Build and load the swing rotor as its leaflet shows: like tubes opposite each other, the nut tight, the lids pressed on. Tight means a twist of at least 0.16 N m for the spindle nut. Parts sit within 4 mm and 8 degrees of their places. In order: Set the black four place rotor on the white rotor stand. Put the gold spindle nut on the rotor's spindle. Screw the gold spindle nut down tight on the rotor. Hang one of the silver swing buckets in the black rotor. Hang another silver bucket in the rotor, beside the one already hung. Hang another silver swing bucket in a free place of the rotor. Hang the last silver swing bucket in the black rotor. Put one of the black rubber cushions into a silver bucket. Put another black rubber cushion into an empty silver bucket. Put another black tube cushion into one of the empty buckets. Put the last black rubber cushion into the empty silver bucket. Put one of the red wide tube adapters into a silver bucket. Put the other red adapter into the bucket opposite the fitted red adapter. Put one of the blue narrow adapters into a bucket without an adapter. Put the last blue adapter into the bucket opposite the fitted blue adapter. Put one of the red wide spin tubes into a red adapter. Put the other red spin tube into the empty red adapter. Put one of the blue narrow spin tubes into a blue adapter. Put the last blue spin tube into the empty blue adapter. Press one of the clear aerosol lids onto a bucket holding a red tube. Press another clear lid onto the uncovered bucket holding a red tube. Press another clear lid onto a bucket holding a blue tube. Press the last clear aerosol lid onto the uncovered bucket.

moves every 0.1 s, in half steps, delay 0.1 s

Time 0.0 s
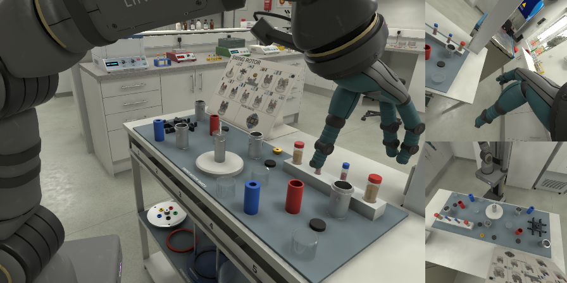C525 R542537321499600499598501521081t513490603i518589604m503589605e444518327

hold
B501503502
B504511508
R501500503 B509521516
B513531523
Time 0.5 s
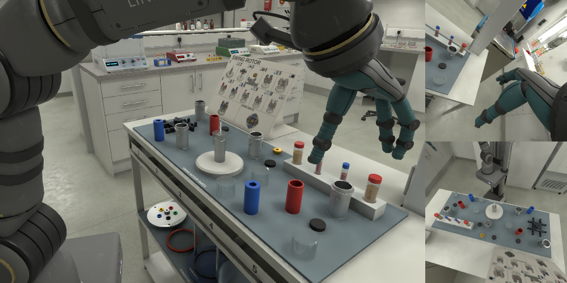C525 R542537328499600499597501524081t513490603i518589604m503589605e444518332

B516541529
B519549535
B521555540
B523559543
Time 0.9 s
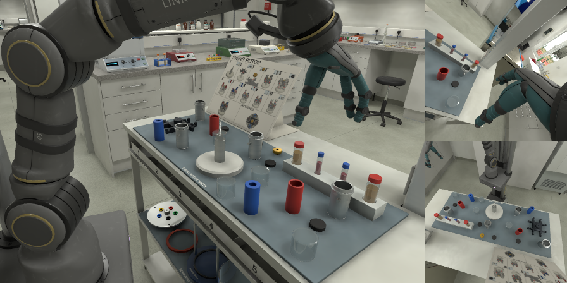C525 R544537363499600499594501534081t513490603i518589604m503589605e446518357

B523562545
B523562545
B523560543
B522556541
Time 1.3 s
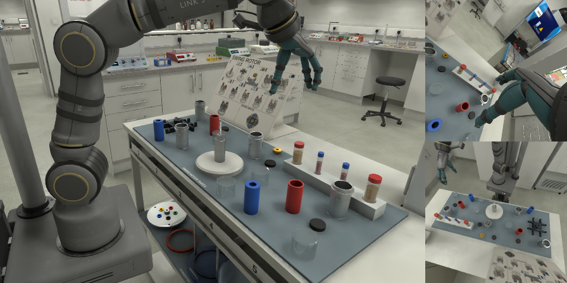C525 R540537409499600499589501546081t513490603i518589604m503589605e444518389

B519550537
B517543531
B514534525
B510524518
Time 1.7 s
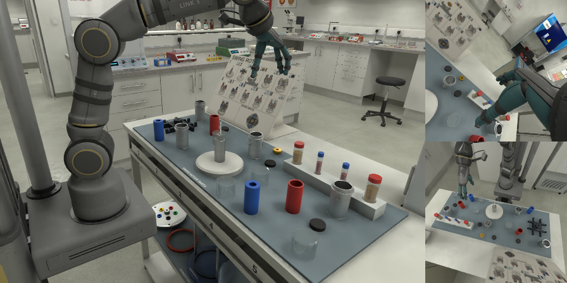C525 R534537441500600498584501554081t513490603i518589604m503589605e441518412

B505513510
hold
hold
hold
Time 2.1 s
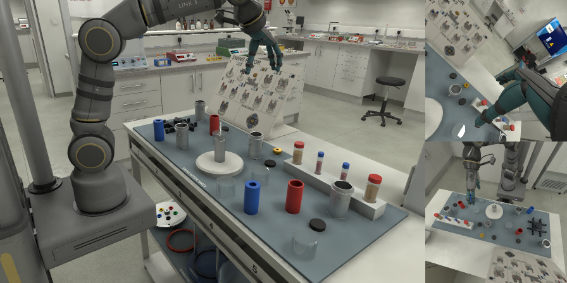C525 R533537446500600499583501556081t513490603i518589604m503589605e440518416

hold
R490496513
R479494528t500502501i500498501m500497500
R462506548t500508501i500492501m500492500
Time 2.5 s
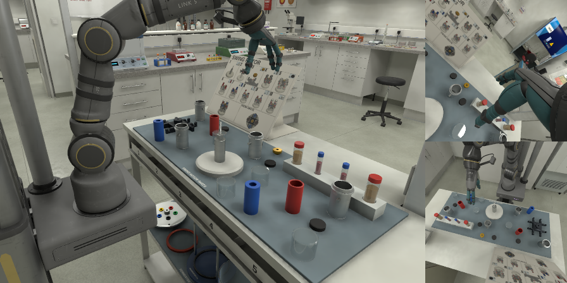C525 R531537448500600499583501556081t513490603i518589604m503589605e438518416

R450522566t500511501i500489501m500488500
R441538576t500512500i500488500m500488500
R436548583t500506500i500496500m500497500
R433554582t500510500i500494500m500497500
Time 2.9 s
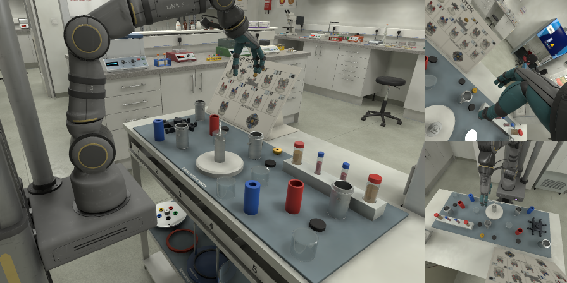C525 R520543462500600498583501556061t513503604i518576605m503577605e430516414

R434556581t500503500i500498500m500498500
R436556580t500503500i500496500m500495500
R437554581t500505500m500498500
R436554583t501518498i500490499m500495499
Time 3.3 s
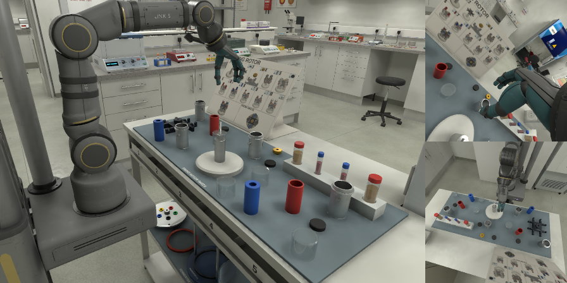C525 R508554477500600498583501555053t513508605i518572606m503574605e424516413

R434556584t500502500i500498500m500499500
R434556584t500495500i500502500m500499500
R437556584
R438556583
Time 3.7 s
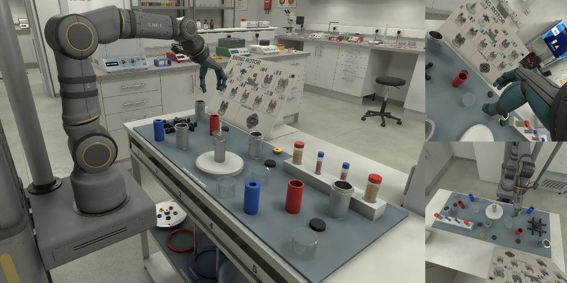C525 R495564493500600498583501555049t513510605i518571605m503572605e424516415

R437556581
R436554583
R436554583
R436554583
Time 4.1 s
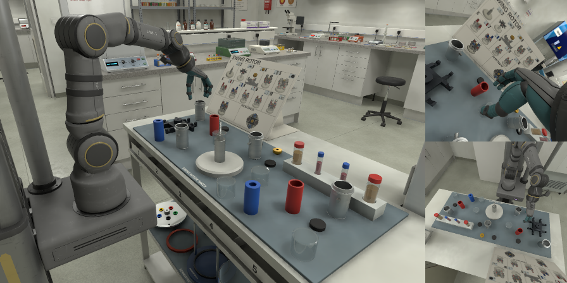C525 R483575509500600498583501556052t513508604i518572605m503572605e429517421

R436556580
R437556579
R441558576
R449556567
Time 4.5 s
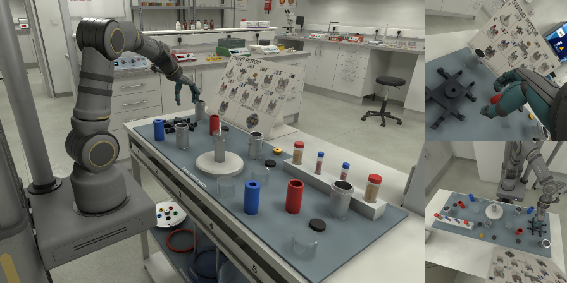C525 R471585524500600498583501555052t513508604i518572605m504572605e436520431

R457552555
R470546539
R480540526
R492526512
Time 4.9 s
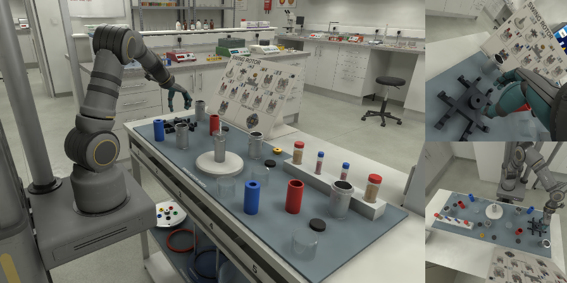C525 R464595532500600498583501556052t513508604i518572605m503572605e438524440

hold
R502500499
hold
hold
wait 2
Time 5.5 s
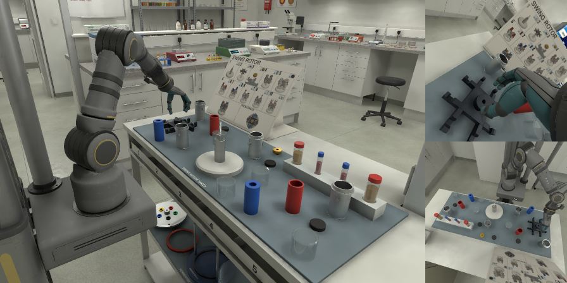C525 R464596533500600499583501556052t513508604i518572605m504572605e439524441

R503498497
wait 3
R501516494
R501532492500502500500
R499542493
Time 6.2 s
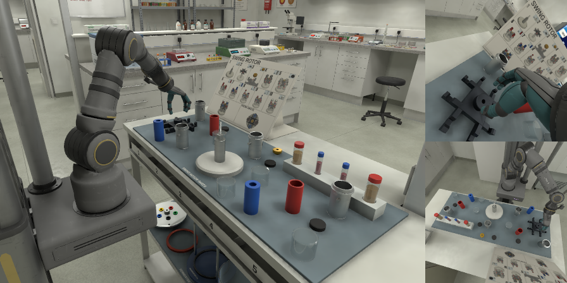C525 R464598532500600499583501556052t513508604i518572605m504572605e439524441

R500538497
R502530499
R503520497t500503500i500497500m500497500
R502510499t500509500i500492500m500492500
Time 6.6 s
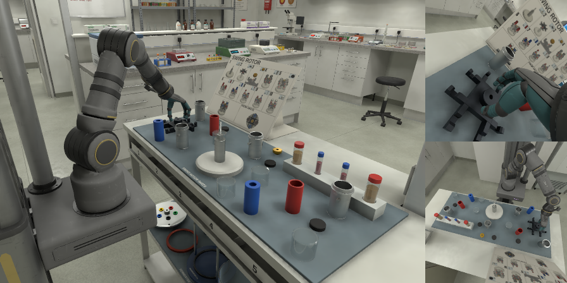C525 R464604532500600498584501555052t513508604i518572605m504572605e439525443

R502506499t500512500i500488500m500488500
Rt500511500i500488500m500488500
Rt500501500i500488500m500488500
Rt500501500i500499500m500501500
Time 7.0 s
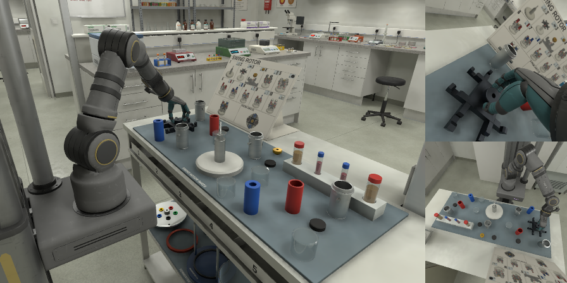C525 R464606532500600498584501555031t513516605i518560606m504560605e439526443

R503500500t501512497i500495498m500501499
Rt501521495i499492497m500499498
R502494499i499491497m500497498
R504474499t501520495i499489497m500496499
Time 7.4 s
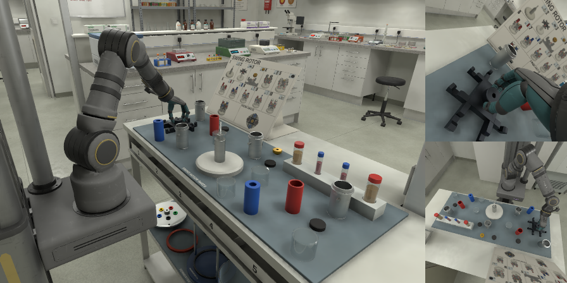C525 R464606532500600498584501555029t513518604i518559605m503559605e439526443

R505450496t502521494i500486496m500495498
R509424485t502522493i500484495m500493498
R516408469t502525492i500481494m501490497
R529406446i499481494
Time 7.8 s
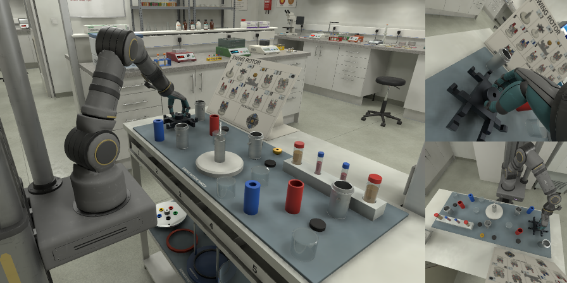C525 R465596530500600499584501555028t513519604i518559605m503560605e437522437

R538414426
R548430410
R554444401t503526491
R557456395
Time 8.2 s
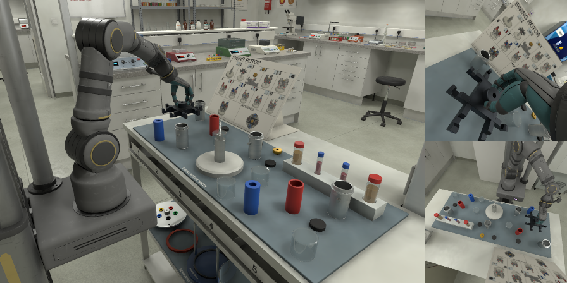C525 R472582517500600499583501555027t512519604i518558605m504559605e430517423

R557460392
R559462391500502500500
R558462390
R558462390
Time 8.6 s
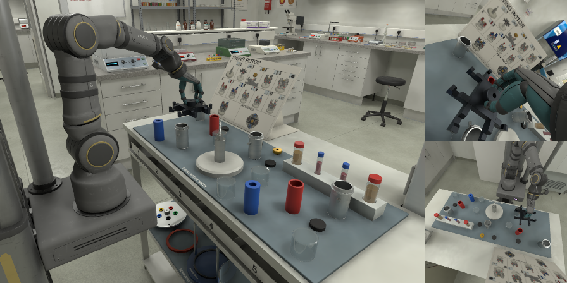C525 R482575497500600499584501555027t512519604i518558605m504559605e419516412

R556464391
R557464392
R556464394
R557464395
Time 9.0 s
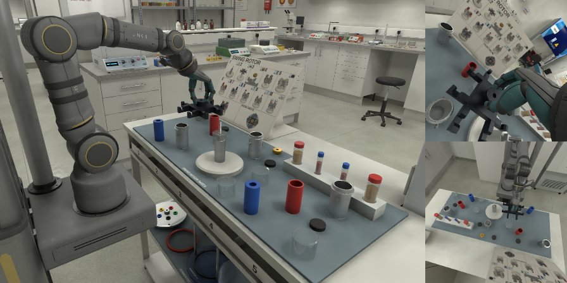C525 R493568476500600499584501554027t512519604i518558605m504559605e414518405

R554468398498502501500t504526492m500490497
R550476406
R544488418
R534504440
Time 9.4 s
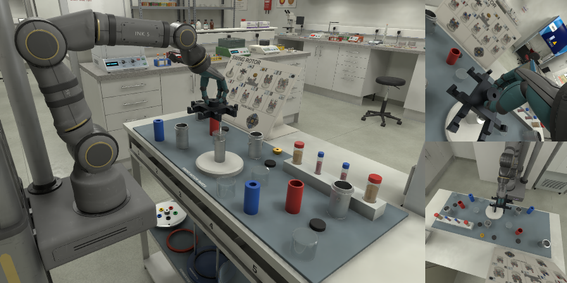C525 R502563458499600499584501554027t513519604i518558605m504559605e413518402

R523516461
R511516481
hold
hold
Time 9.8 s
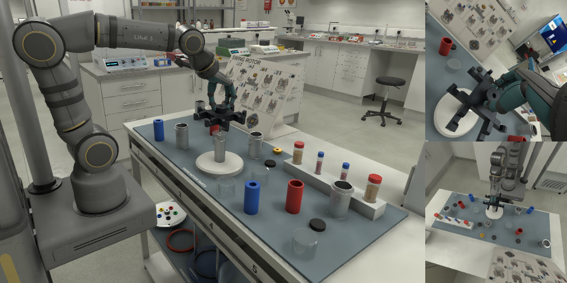C525 R506566451499600499584501554027t514519605i518558605m504559605e414518401

hold
R503496500
hold
R501498502499502498500
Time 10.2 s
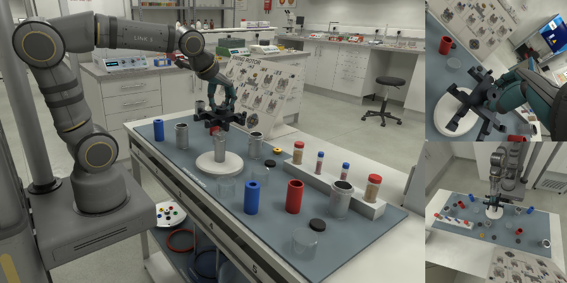C525 R506566451499600499584501554027t514519605i518558605m504559605e414518401

R500502503495504497500
R498506504493504495500
R500508503
R500510500
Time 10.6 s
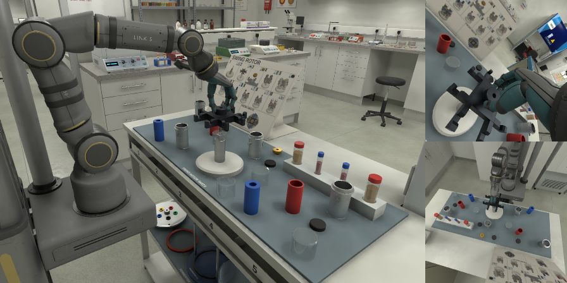C525 R506567451501600496585501552027t514519605i518558605m504559605e413518402

R502510499
R500510500
R500510500
R500512500
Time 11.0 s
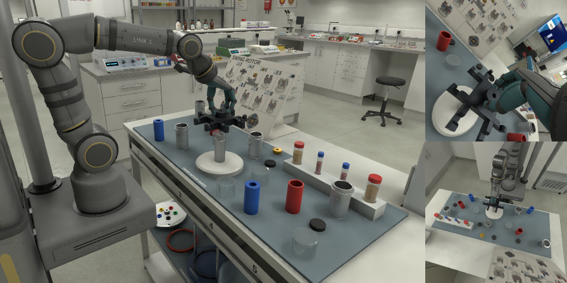C525 R506569451502600496585501552027t514519605i518558605m504559605e413518402

R503510500
R503510500
R503510500
R500512500
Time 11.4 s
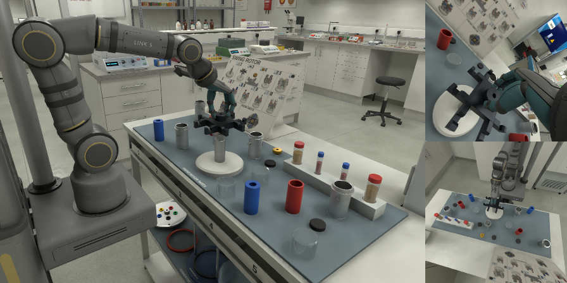C525 R506572451502600496585501552027t514519605i518558605m504559605e413518402

R500512500
R500510500
R502510499
R502510499
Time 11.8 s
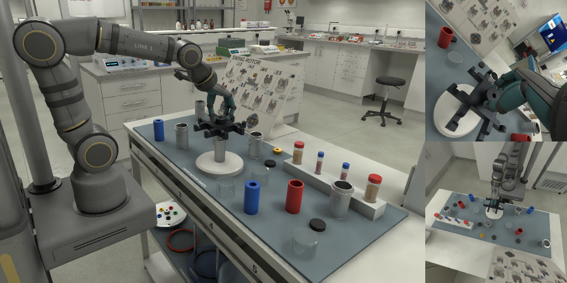C525 R506574451502600496585501552027t514519605i518558605m504559605e413518402

R503510500
R501510502
R501512502
R500512500
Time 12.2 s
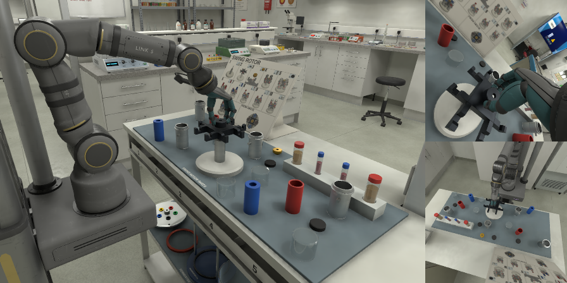C525 R506577451501600496585501552027t514519605i518558605m504559605e414518402

R502510499t501526491
R502510499
R500510500
R501510502
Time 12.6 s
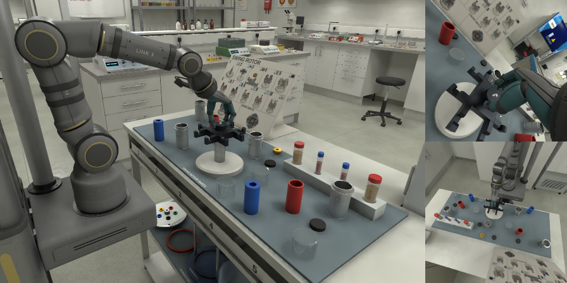C525 R506580451501600496585501552027t513519604i518558605m504559605e414518403

R501510502
R503512500
R502510499
R502506499
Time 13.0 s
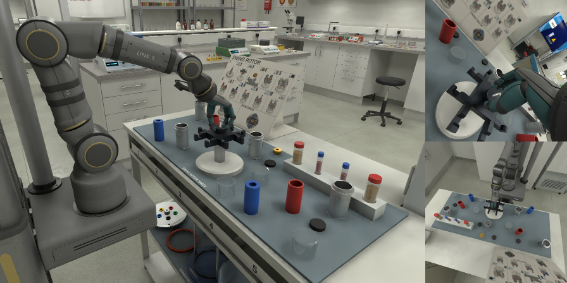C525 R506582452502600496585501552027t513518604i518558605m504559605e415518403

R503498500
hold
hold
hold
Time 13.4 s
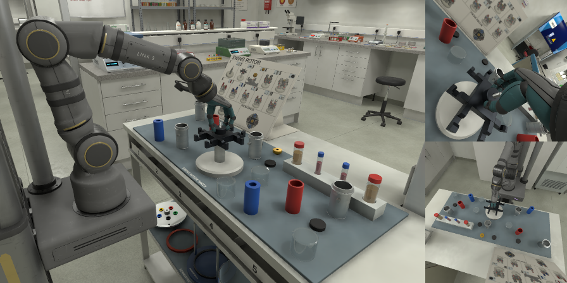C525 R506582452502600496585501552030t513517605i518558605m503559605e415518403

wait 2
Rt501515496i499491498m500494498
Rt500501500i500499500m500499500
Rt500499500i500501500m500501500
R502494499t500499500i500502500m500502500
R502480499t500499500i500502500m500502500
R503460500i500501500
R516444507500510500500t500495500i500505500m500506500
R535438515500518500500t500493500i500508500m500508500
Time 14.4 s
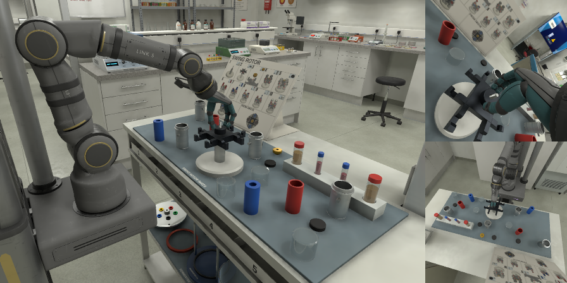C525 R506577452502600496586501552033t513515605i518561605m503561605e414518403

R565456530501526502500t500495500
R588484539501528502500i499504500
R603514545501530502500
R603532545500532500500
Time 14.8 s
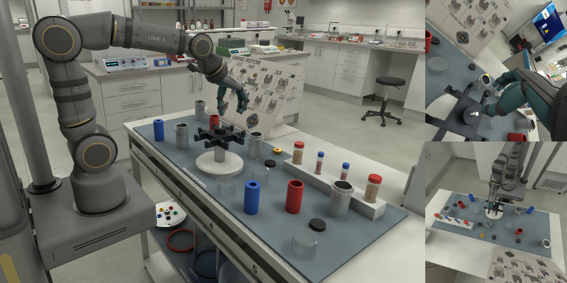C525 R518570457500600496593502537046t513510605i518568605m503569605e426516412

R603540545502532499500
R602542544502530499500
R599548544502530499500
R595554542502530499500
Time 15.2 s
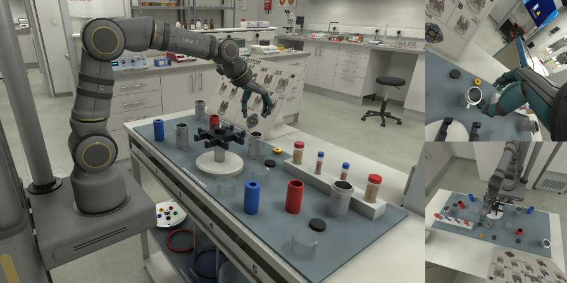C525 R537577465498600497598502517046t513510605i517568605m503569605e445520424

R587564538503530497500
R576572531503530497500
R556574522502532499500
R538572516500530497500
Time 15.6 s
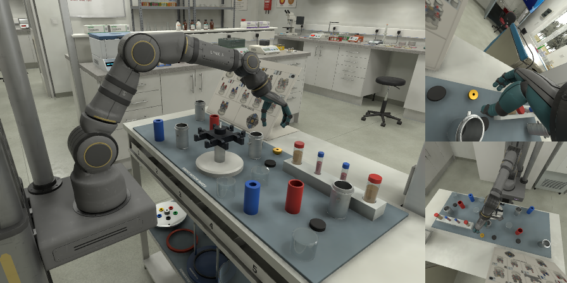C525 R553589472498600498600502498046t513510605i517568605m503569605e459530435

R520562509500526497500
R509552505500520497500
R503532500502512499500
hold
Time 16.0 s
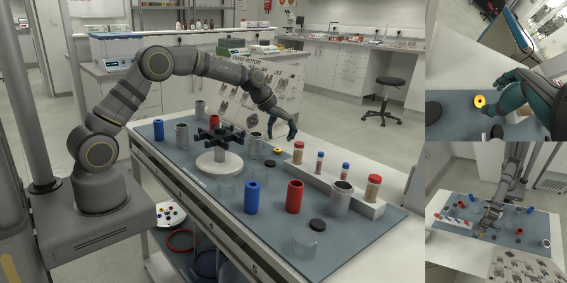C525 R557600473498600499598502482046t513510605i517568605m503569605e462536441

hold
hold
R497514500
R494530499500502500500
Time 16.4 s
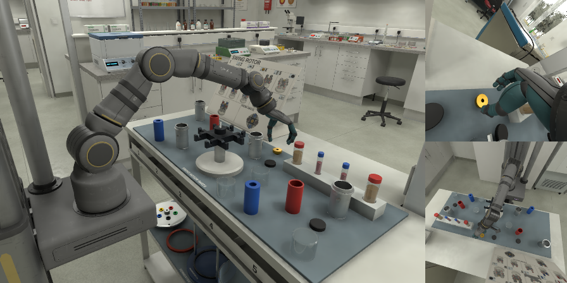C525 R557602473498600499598501481046t513510605i517568605m503569605e462536441

R496540498
R499538498
R500530497
R500520500t500504500i500497500m500497500
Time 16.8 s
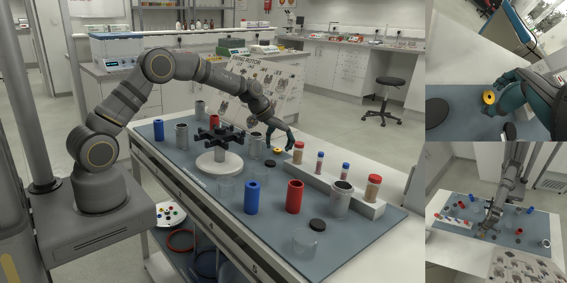C525 R556609473498600499598501480046t513510605i517568605m503569605e462537443

R500510500t500509500i500492500m500492500
Rt500513500i500488500m500488500
R502502499t500512500i500488500m500488500
Ri500494500
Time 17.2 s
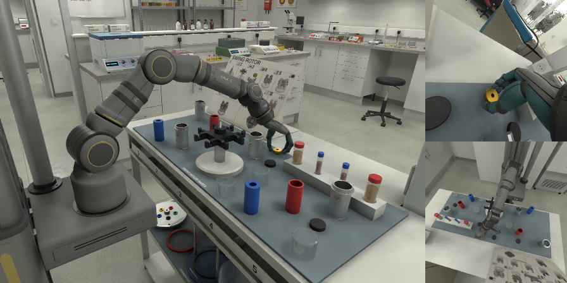C525 R556610473499600499598501480027t513519605i518559606m503558606e462538443

Rt500504498i500498499m500501499
Rt501513496i500493497m500500498
Rt501515495i500492497
Rt501513497m500498499
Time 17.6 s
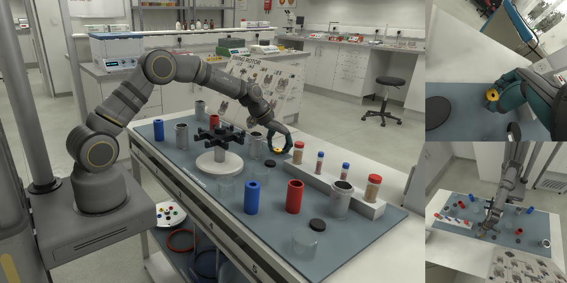C525 R556610473498600499598501480025t513521604i518559605m503559605e463538443

Rt501514496i499489497m501494499
R499488498500498500500t501514496i499488497
R499468498500496500500t502515496
R497448497499488498500
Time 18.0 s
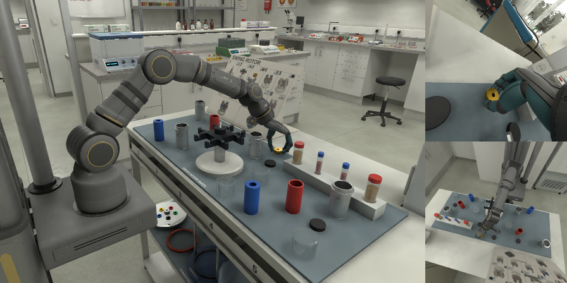C525 R556608473498600499598501481025t513521604i518558605m504558605e462537442

R493432495500476500500
R484424490500464500500t502518495i499487497m500494498
R470416485500460500500t502520494i499486496
R457416481500458500500i499485496
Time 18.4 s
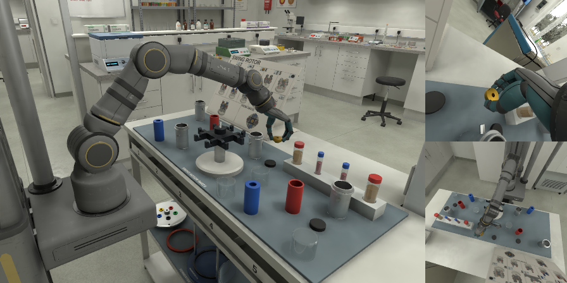C525 R553595472499600499600501500025t513521604i518558605m503558605e458530434

R443420474500460500500m500494498
R435430467500460500500
R427440464498460501500
R422452463500458503500
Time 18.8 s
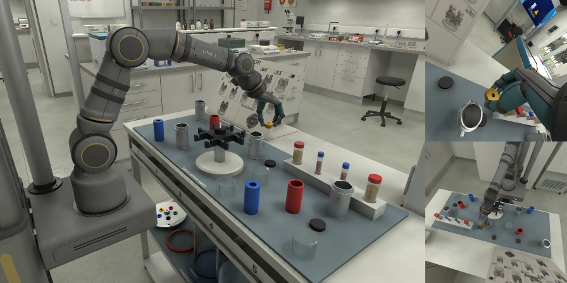C525 R541581467500600498596500526024t513521604i518558605m503558605e446521423

R417458461500458503500
R415462461500460503500
R415462461500460503500
R416464462501460502500
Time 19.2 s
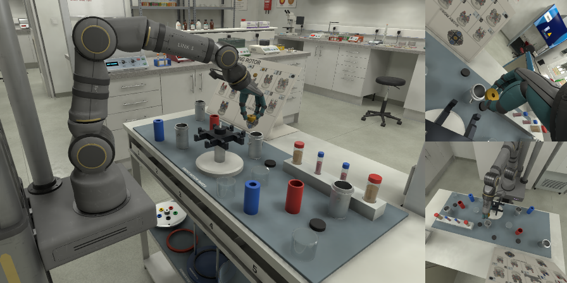C525 R525574460500600498586501551024t513521604i518558605m503558605e431517415

R422468463501460502500
R426474465500458503500
R434482469500458503500
R446496474500464503500
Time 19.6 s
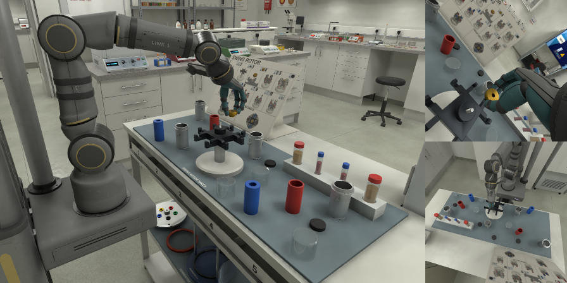C525 R511569454501600498570500572024t513521604i518558605m503558605e419516410

R464510480500472503500
R480516488500482503500
hold
hold
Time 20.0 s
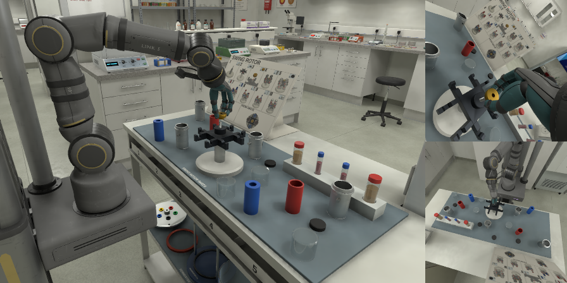C525 R505571451501600498559501581024t513521604i518558605m503558605e416517409

R500502500
hold
hold
R501500502
R500504503
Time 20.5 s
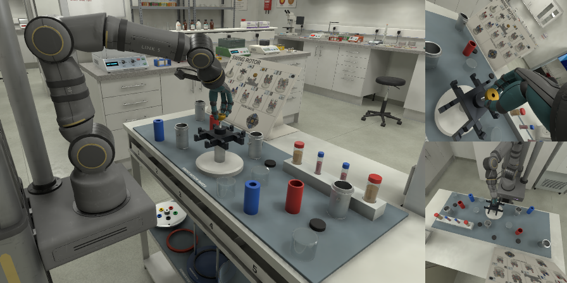C525 R505571451500600498559501581024t513521604i518558605m503558605e416517409

R500508503
R501510502
R503512500
R502514499
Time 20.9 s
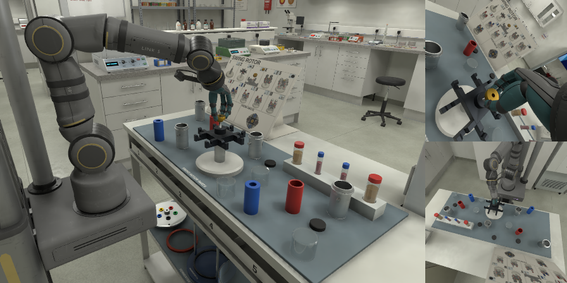C525 R505573451500600498559501580024t513521604i518558605m503558605e417517409

R500514500
R500512500
R501512502
R501514502
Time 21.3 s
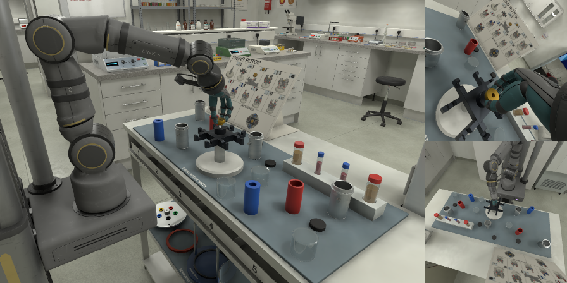C525 R505575451500600498559501580024t513521604i518557605m503558605e417517409

R501512502
R500498500
R501498502
hold
